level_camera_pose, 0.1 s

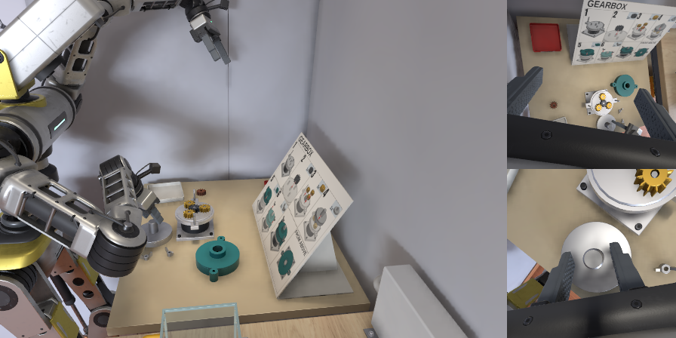R -274 586 884, 25 89 39, 84 0 -54, 43. L -92 181 1137, 50 81 -30, -19 -24 -95, 110. Base. Camera 655, 1 43 90, 100 -3 0
R431646471525589539584500446043 L477545534550581470481476405110 B500500500

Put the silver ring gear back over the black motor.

R431651471
